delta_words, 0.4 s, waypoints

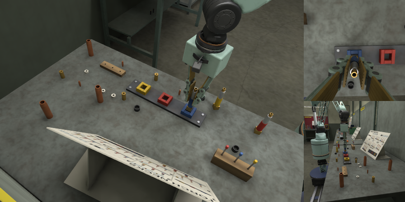R 193 592 525, 0 100 0, -76 0 65, 21. Base. Camera 699, 5 76 65, 100 -6 0

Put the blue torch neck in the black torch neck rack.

R down 21 tipaway 0 close 21 B500500500
